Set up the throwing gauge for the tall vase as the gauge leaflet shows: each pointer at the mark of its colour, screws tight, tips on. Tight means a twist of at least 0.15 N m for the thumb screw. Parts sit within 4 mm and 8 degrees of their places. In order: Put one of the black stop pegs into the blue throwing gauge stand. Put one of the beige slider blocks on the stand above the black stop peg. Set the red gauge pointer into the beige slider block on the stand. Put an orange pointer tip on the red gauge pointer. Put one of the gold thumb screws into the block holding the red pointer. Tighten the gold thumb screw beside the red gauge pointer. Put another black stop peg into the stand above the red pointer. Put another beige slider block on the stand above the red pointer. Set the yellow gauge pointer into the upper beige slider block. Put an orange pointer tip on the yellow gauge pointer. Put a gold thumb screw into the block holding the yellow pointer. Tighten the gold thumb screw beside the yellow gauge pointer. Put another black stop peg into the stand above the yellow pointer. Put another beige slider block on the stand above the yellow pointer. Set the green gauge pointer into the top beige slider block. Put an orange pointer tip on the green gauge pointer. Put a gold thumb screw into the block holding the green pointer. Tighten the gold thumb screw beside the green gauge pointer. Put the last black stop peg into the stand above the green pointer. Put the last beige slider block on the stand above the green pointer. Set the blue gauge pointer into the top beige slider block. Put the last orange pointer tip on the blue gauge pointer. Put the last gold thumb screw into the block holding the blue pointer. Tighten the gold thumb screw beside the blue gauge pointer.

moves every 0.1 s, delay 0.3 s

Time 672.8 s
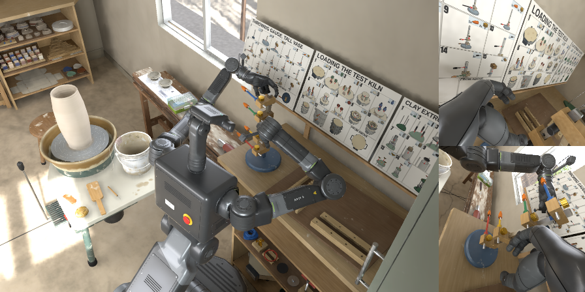C543 R550763549524596516482488598036t515521624i524572625m506572625r490541566l479539560e600759482 L557747610527542414405496468066t515494625i524413625m506413625r490460566l479461560e473779610

L500496496499501499500
L500487489498503496500
L501483483498504495500
L503486480498504496500
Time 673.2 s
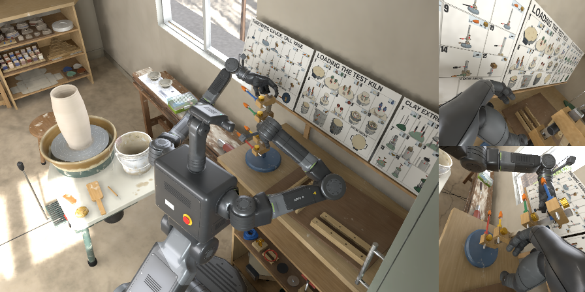C543 R550763549524596516482488598036t515521624i524572625m506572625r490541566l479539560e600759481 L557748610527542413405496468066t515494625i524413625m506413625r490460566l479461560e473779610

L505493482
L506498484499501499500
L506499488
L504499492
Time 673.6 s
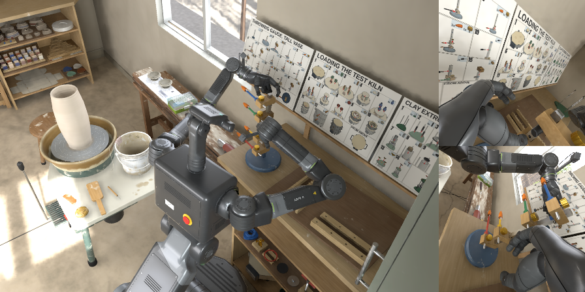C543 R550763549524596516482488598036t515521624i524572625m506572625r490541566l479539560e600759481 L558742604525538411404500473066t515494625i524413625m506413625r490460566l479461560e475779609

L502499494
L501499495
L502499495
hold
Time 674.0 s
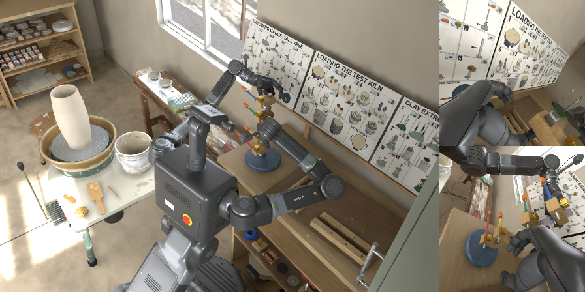C543 R550763549524596516482488598036t515521624i524572625m506572625r490541566l479539560e600759481 L560742600525537411404500473066t515494625i524413625m506413625r490460566l479461560e477780608

hold
hold
L494500506t502498500
L490502515
L494514517500500500500
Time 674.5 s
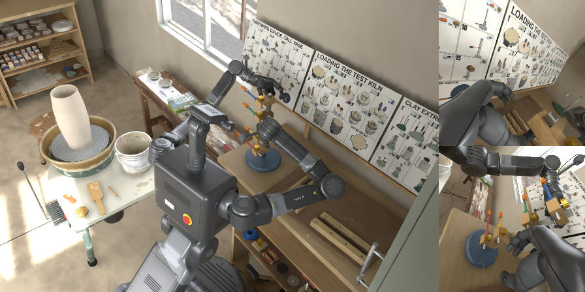C543 R550763549524596516482488598036t515521624i524572625m506572625r490541566l479539560e600759482 L560742599525537411404500473067t514495624i524413625m506413625r490460566l479461560e477780608

L501527512500501501500
L500539507t499500500
L495541503500500500500
L495532496500499499500
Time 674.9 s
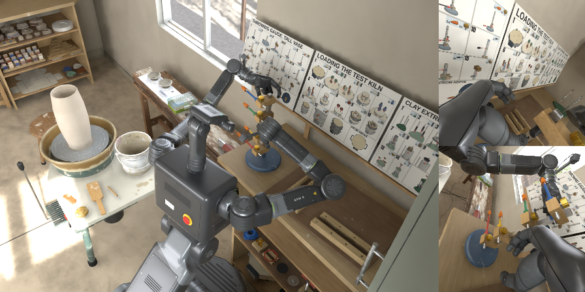C543 R550763549524596516482488598036t515521624i524572625m506572625r490541566l479539560e600759481 L558744604525537411404500474065t516493624i524413625m506413625r490460566l479461560e475781609

R499499499 L498520489
L503508485
L507502485500499500500
L507499488
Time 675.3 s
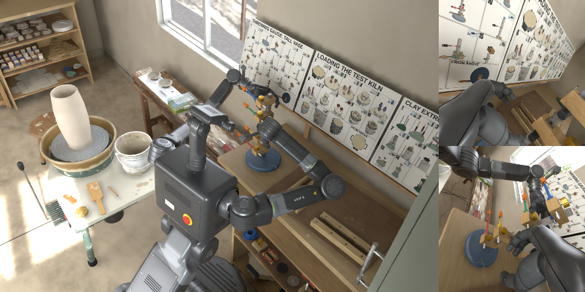C543 R550763549524596516482488598036t515521624i524572625m506572625r490541566l479539560e600759481 L558760606524537410403500474065t515493624i524413625m506413625r490460566l479461560e472791607

L504499492
L502499495
L502499495t501500500
L501499495
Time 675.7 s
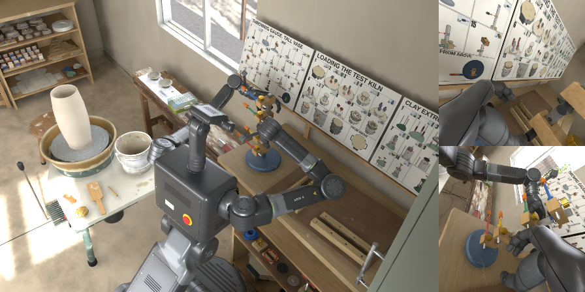C543 R550763549524596516482488598036t515521624i524572625m506572625r490541566l479539560e600759481 L560762600525537411404500473065t515493624i524413625m506413625r490460566l479461560e472795606

hold
Lt502498500
Lt503498500
Lt503497501
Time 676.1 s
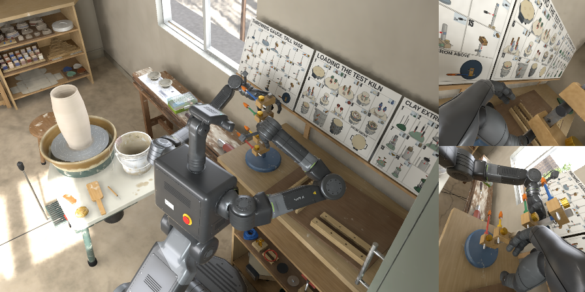C543 R550763549524596516482488598036t515521624i524572625m506572625r490541566l479539560e600759481 L560762600525537411404500473067t514495624i524413625m506413625r490460566l479461560e472795606

L502500495t504497501
L502499494
L503499493
Lt504496501
Lt505495501
hold
Lt506494500
hold
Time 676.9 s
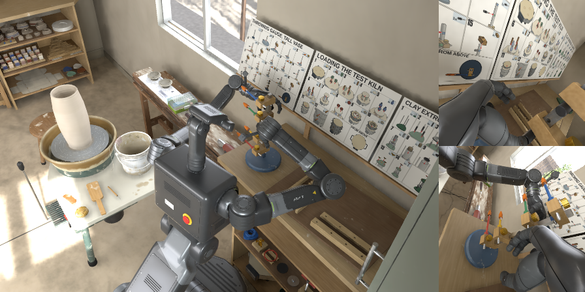C543 R550763549524596516482488598036t515521624i524572625m506572625r490541566l479539560e600759481 L560762599525537410404500473068t513496624i524413625m506413625r490460566l479461560e473795605

Lt506494500
Lt506493500
hold
Lt507493501
Lt507493501
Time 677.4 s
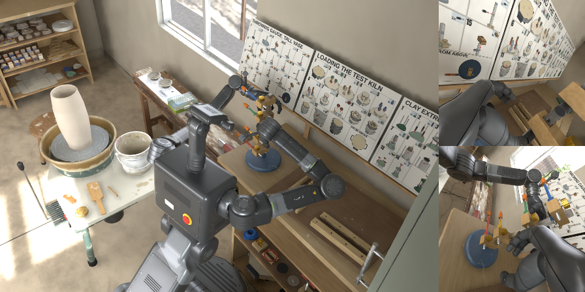C543 R550763549524596516482488598036t515521624i524572625m506572625r490541566l479539560e600759481 L560762599525537410404500474068t513496624i524413625m506413625r490460566l479461560e473795605

Lt507492501
hold
hold
hold
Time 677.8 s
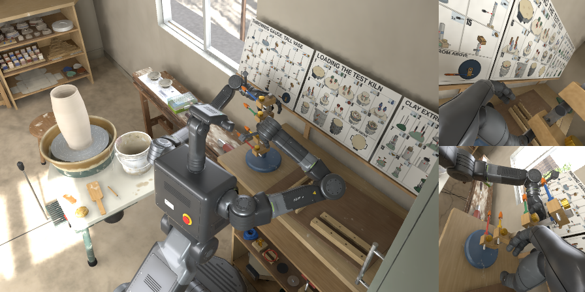C543 R550763549524596516482488598036t515521624i524572625m506572625r490541566l479539560e600759481 L560762599525537410404500474067t514495624i524413625m506413625r490460566l479461560e473795605

L496499503t506492500
L491501512
L492512515500500501500t502496500
L497526512t496504500
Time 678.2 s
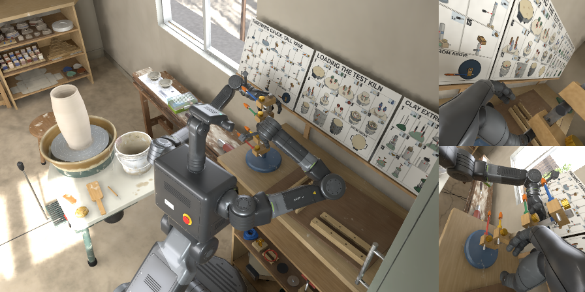C543 R550763549524596516482488598036t515521624i524572625m506572625r490541566l479539560e600759481 L560762599525537410404500474066t515494625i524413625m506413625r490460566l479461560e473795605

L501540506500501500500t495506500
L501548501
L497548500t498503500
L494543501500499500500
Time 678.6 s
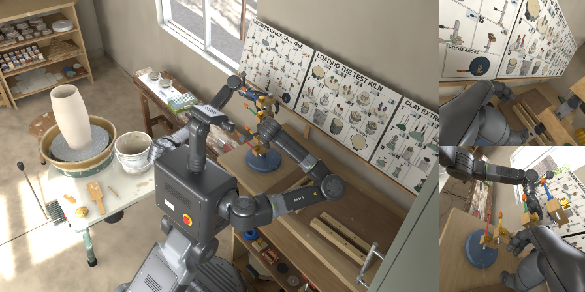C543 R550763549524596516482488598036t515521624i524572625m506572625r490541566l479539560e600759481 L558767604524537410403499474060t519488625i524413625m506413625r490460566l479461560e471796606

L496530497
L501519491501499500500e492512494
L505508487e497507496
L506502487e500504497
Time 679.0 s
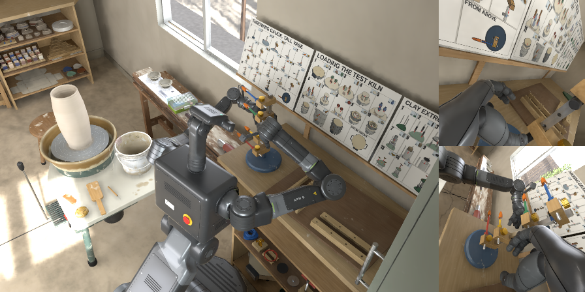C543 R550763549524596516482488598036t515521624i524572625m506572625r490541566l479539560e600759481 L558787605524537410403500474065t515493625i524413625m506413625r490460566l479461560e466807602

L505499490
L503499494
L502499495
L502499495
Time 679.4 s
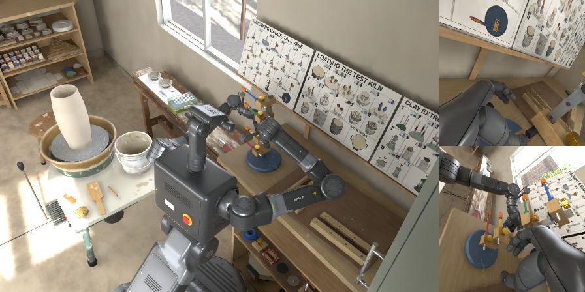C543 R550763549524596516482488598036t515521624i524572625m506572625r490541566l479539560e600759481 L559792601525538411404500473066t515494625i524413625m506413625r490460566l479461560e465810600

L502499494
L502499494
L502499494
Lt501498500
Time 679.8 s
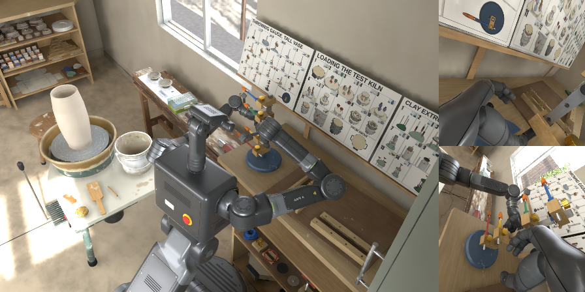C543 R550763549524596516482488598036t515521624i524572625m506572625r490541566l479539560e600759481 L560792600525538411404500473067t515495625i524413625m506413625r490460566l479461560e465811600

hold
Lt502497500
hold
L498499501t503496500
L492499510500499499500
L491509515499499499500
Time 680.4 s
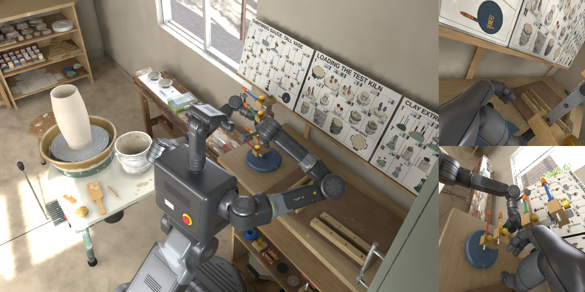C543 R550763549524596516482488598036t515521624i524572625m506572625r490541566l479539560e600759481 L560792599524538411404500474067t514495624i524413625m506413625r490460566l479461560e466811600

L495525514499501500500t500500501
L499538508t499501500
L498542504500500500500t499502500
L497536498t499501500
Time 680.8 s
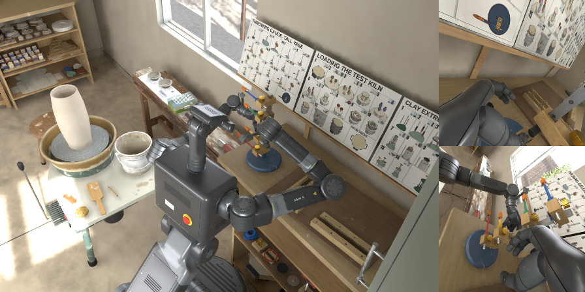C543 R550763549524596516482488598036t515521624i524572625m506572625r490541566l479539560e600759481 L558795603525537410404500473064t516492624i524413625m506413625r490460566l479461560e464811600

L500521490501498500500
L504509485
L506502485
L506499489
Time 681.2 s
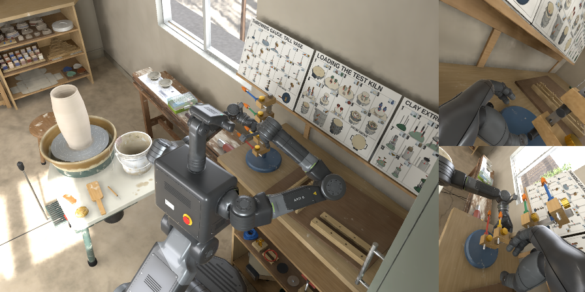C543 R550763549524596516482488598036t515521624i524572625m506572625r490541566l479539560e600759481 L558810604524537410404500474066t515494624i524413625m506413625r490460566l479461560e463815597

L505499493
L503499495
L502499494
L502499494
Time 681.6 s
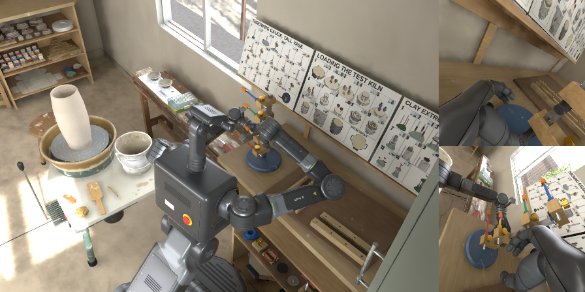C543 R550763549524596516482488598036t515521624i524572625m506572625r490541566l479539560e600759481 L560812600525537411404500473066t515494624i524413625m506413625r490460566l479461560e462819595

hold
Lt502498500
Lt503497500
hold
R502499499501500500500 L500500497
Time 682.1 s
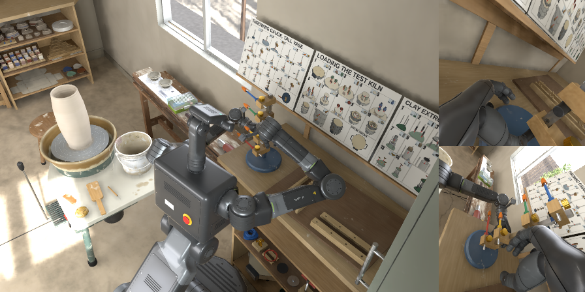C543 R550763549524596516482488598036t515521624i524572625m506572625r490541566l479539560e600759481 L560812599525537411404500473068t513495624i524413625m506413625r490460566l479461560e463819594

R511498503504500501500 L495499504t503496501
R522498507507499503500 L491498513t504496501
R533497512511498504500 L490491521502500498500
R539496515514498505500 L491483524503501496500t499501500
R539495514516498505500 L486472524505500494500t498502500
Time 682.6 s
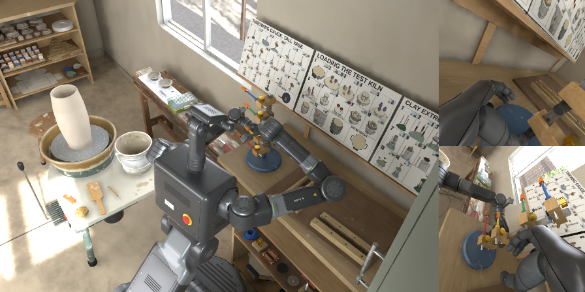C543 R551763550524595518482486597036t515521624i524572625m506572625r490541566l479539560e600760480 L560812599525537411404500473066t515494624i524413625m506413625r490460566l479461560e463818594

R534494511517499505500 L479466521506499492500
R523492505517499504500 L469464518506498491500
R513490499517500503500 L463467516506498491500
R504490494517500503500 L460470514505497491500
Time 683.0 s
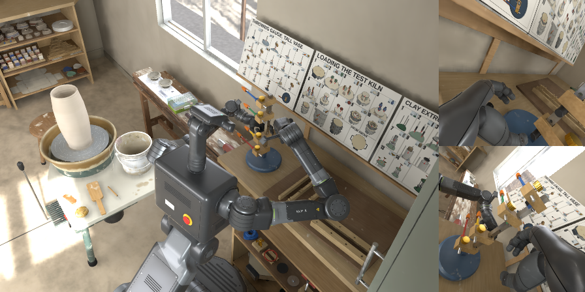C543 R566762556517592535481468593036t515521624i524572625m506572625r490541566l479539560e603771468 L556806608526539412404505474065t516492625i524413625m506413625r490460566l479461560e462814598

R501491492515500502500 L459470513505497491500
R499495494509500501500 L460472511504498491500
L463474509504498492500
R499499499501500500500 L469479507503498493500
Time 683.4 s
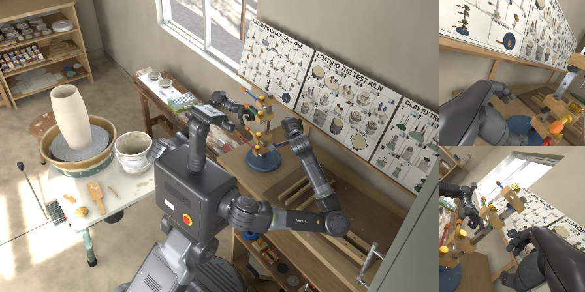C543 R573757557512580559483443581036t515521624i524572625m506572625r490541566l479539560e602780458 L540791617536543417407522471065t515493625i524413625m506413625r490460566l479461560e453813602

L476483504502499495500
L487490501501500497500
hold
L500498499
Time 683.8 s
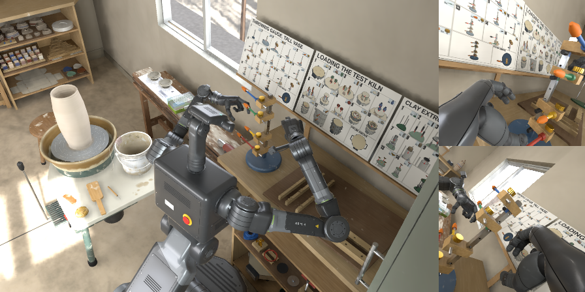C543 R573756556512577563483439577036t515521624i524572625m506572625r490541566l479539560e602783454 L527782621544543421411534469065t515493625i524413625m506413625r490460566l479461560e444813603

hold
hold
hold
hold
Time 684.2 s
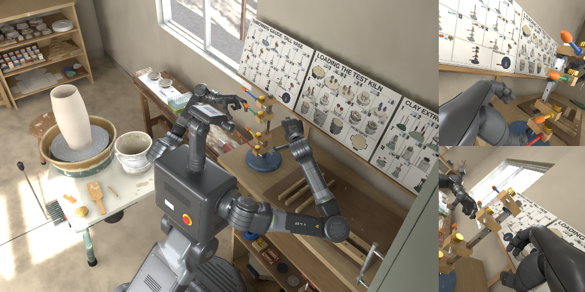C543 R573756556512577563483439577036t515521624i524572625m506572625r490541566l479539560e602783454 L525780621544543421412535469065t515493625i524413625m506413625r490460566l479461560e442813603

R499499500 L499499499
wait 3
L511504498499501503500
L524509496497502505500
L537514494495503508500
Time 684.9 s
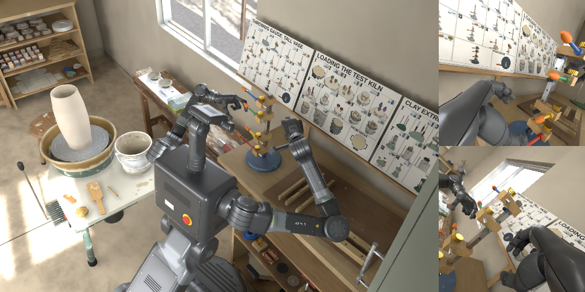C543 R573756557512577563483439577036t515521624i524572625m506572625r490541566l479539560e602783454 L525780621544543421412535469065t515493625i524413625m506413625r490460566l479461560e442812603

L544515493494503509500
L548516489494503510500
R499499499 L547515485494503510500
L540513476494502511500
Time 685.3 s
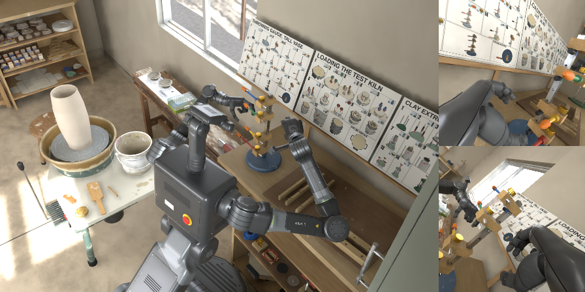C543 R573756557512577563483439577036t515521624i524572625m506572625r490541566l479539560e602783454 L535785620538542417408526471065t515493625i524413625m506413625r490460566l479461560e448811603

L531509469494501511500e516500495
L520505468495500509500
L512501473496499506500
L505500484
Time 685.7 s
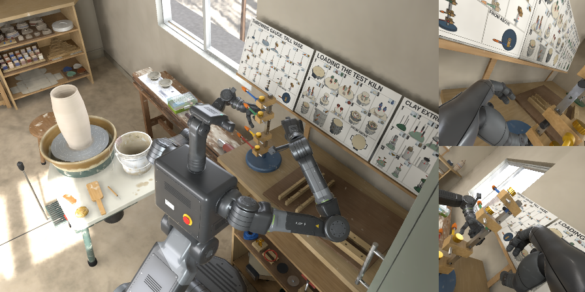C543 R573756557512577563483439577036t515521624i524572625m506572625r490541566l479539560e602783454 L552790614529539413404511473065t515493625i524413625m506413625r490460566l479461560e462808603

hold
L499499499500500500500
hold
hold
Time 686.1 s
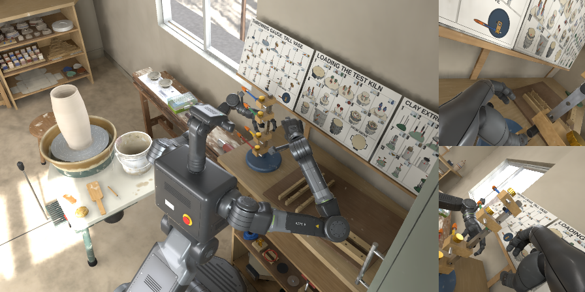C543 R573756556512577563483439577036t515521624i524572625m506572625r490541566l479539560e602783454 L558792603526537411404500473065t515493625i524413625m506413625r490460566l479461560e464810601

hold
hold
L499499500
hold
L499499500
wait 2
L502498496
L504498492
L504498491
L503499493
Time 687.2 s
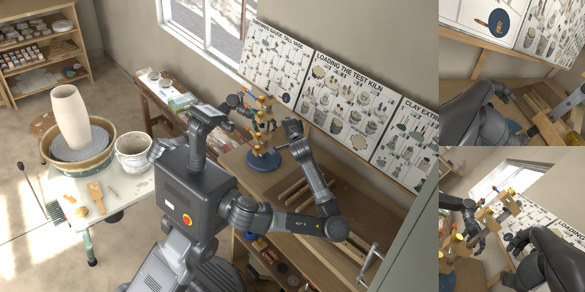C543 R573756557512577563483439577036t515521624i524572625m506572625r490541566l479539560e602783454 L558792603526537411404500473065t515493625i524413625m506413625r490460566l479461560e464810601

L502499495
L501499496
L501499496
L502499495
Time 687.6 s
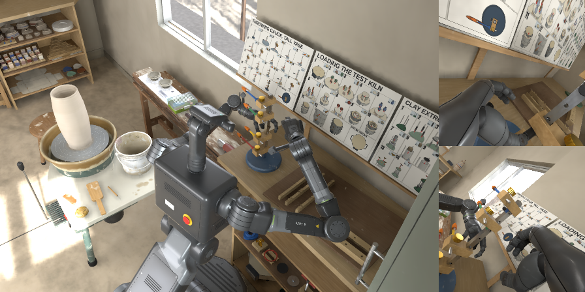C543 R573756557512577563483439577036t515521624i524572625m506572625r490541566l479539560e602783454 L559792600526537411404500473065t515493625i524413625m506413625r490460566l479461560e465811600

hold
Lt501499500
hold
hold
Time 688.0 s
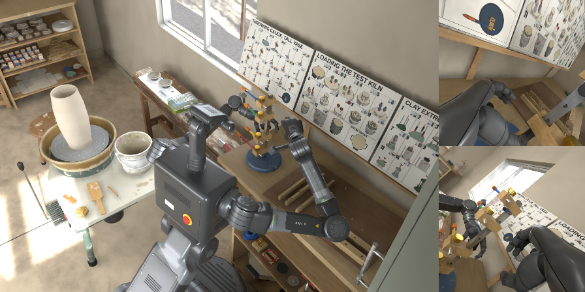C543 R573756557512577563483439577036t515521624i524572625m506572625r490541566l479539560e602783454 L560792599525537411404500473067t514495625i524413625m506413625r490460566l479461560e465811600

L497499503
L494499508t502498500
L492499511t501498500
L492499511t500499500
L494499507t499500500
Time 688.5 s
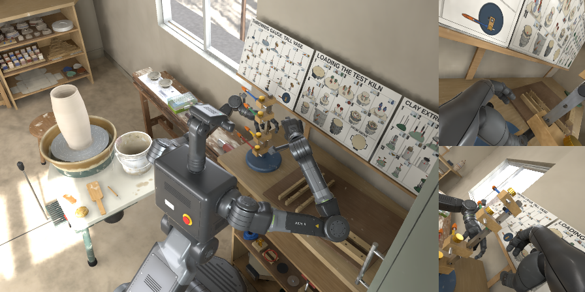C543 R573756557512577563483439577036t515521624i524572625m506572625r490541566l479539560e602783454 L560792600525537411404500473066t515494624i524413625m506413625r490460566l479461560e465811600

hold
hold
hold
L500510502500501501500
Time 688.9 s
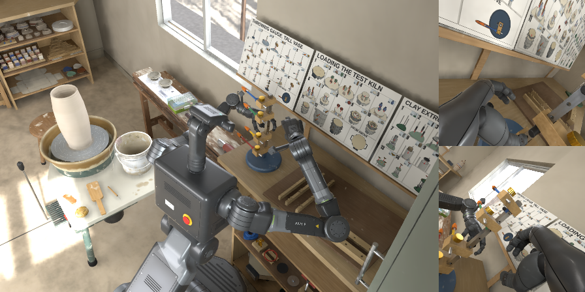C543 R573756557512577563483439577036t515521624i524572625m506572625r490541566l479539560e602783454 L557792603526537411404500473065t515493624i524413625m506413625r490460566l479461560e464810601

L500523504
L501535503500501500500
L500539500
L499535497
L497525495500499500500
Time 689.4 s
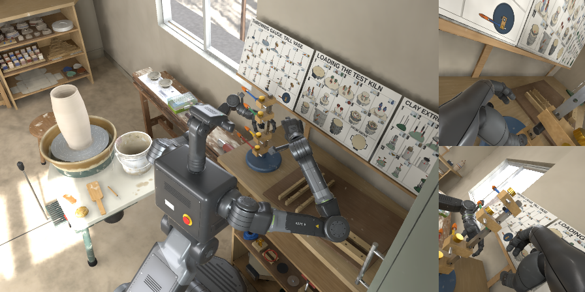C543 R573756557512577563483439577036t515521624i524572625m506572625r490541566l479539560e602783454 L558796604524537410404499473065t515493624i524413625m506413625r490460566l479461560e464810600

L497513496
L498504498501499500500
hold
hold
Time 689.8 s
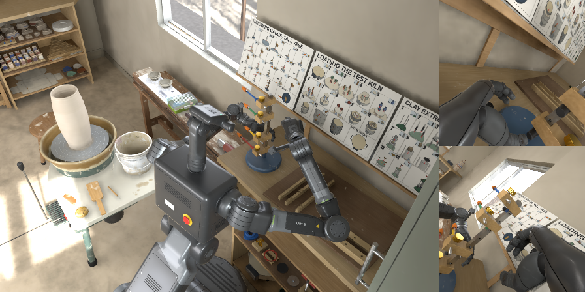C543 R573757557512577563483439577036t515521624i524572625m506572625r490541566l479539560e602783454 L558809604524537410403500474065t515493624i524413625m506413625r490460566l479461560e462816597

L502499495
L504499492
L505499490
L504499492500499500500
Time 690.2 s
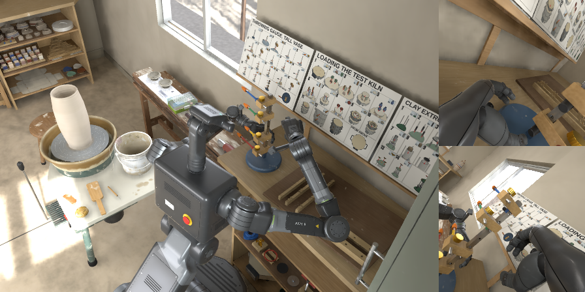C543 R573756557512577563483439577036t515521624i524572625m506572625r490541566l479539560e602783454 L557812603525538411404500473065t515493624i524413625m506413625r490460566l479461560e462817596

L503500493
L502499495
L501499496
L501499496
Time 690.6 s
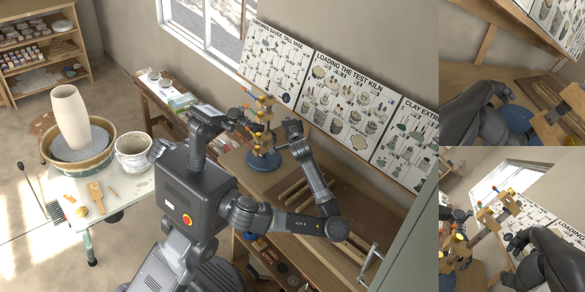C543 R573756557512577563483439577036t515521624i524572625m506572625r490541566l479539560e602783454 L559812600526538411404500472065t515493624i524413625m506413625r490460566l479461560e462818595

Lt501500500
hold
hold
L497499502t502499500
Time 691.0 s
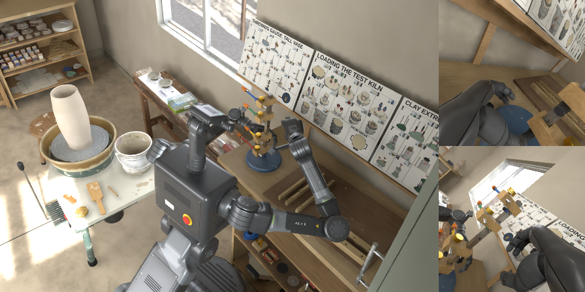C543 R573756557512577563483439577036t515521624i524572625m506572625r490541566l479539560e602783454 L560812599526538411404500472066t514494624i524413625m506413625r490460566l479461560e462819594

L494499507
L492499511
L492499511
L495498507
L497499503t499500500
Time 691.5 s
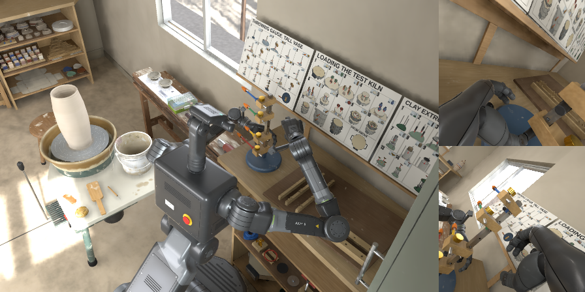C543 R573756557512577563483439577036t515521624i524572625m506572625r490541566l479539560e602783454 L559812600526538411404500472066t515494624i524413625m506413625r490460566l479461560e462818595

hold
hold
hold
L496492512503502500500
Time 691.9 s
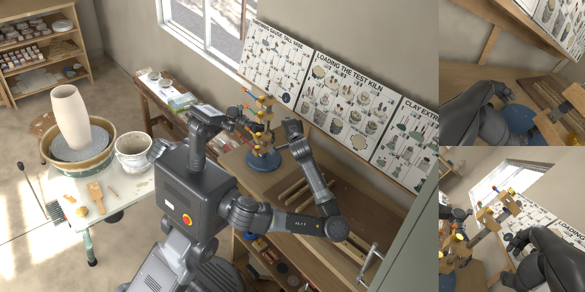C543 R573756557512577563483439577036t515521624i524572625m506572625r490541566l479539560e602783454 L558812603526538411404500472066t515493624i524413625m506413625r490460566l479461560e461817596

L492484524506504501500
L485474532509505501500
L477469531511505501500
L466468528513504500500
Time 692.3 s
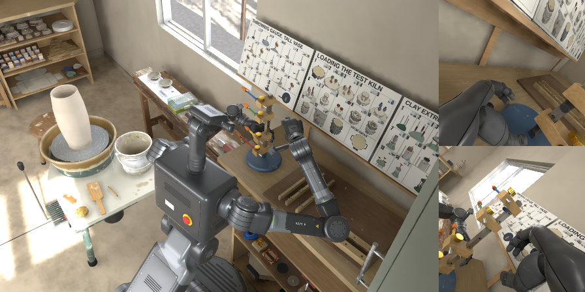C543 R573756557512577563483439577036t515521624i524572625m506572625r490541566l479539560e602783454 L557810606524540412404500474066t515493624i524413625m506413625r490460566l479461560e462816597

L457473524513504499500
L451479520512503498500
L449482517511503498500e466490510
L447485516511503497500
